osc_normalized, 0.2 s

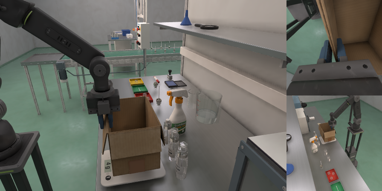R 356 -40 194, 0 0 -100, 100 0 0, 17. Camera 384 -565 522, 16 89 -42, 98 -19 -2

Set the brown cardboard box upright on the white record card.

[0.020, -0.037, -0.100, 0.000, 0.000, 0.000, 0.73]
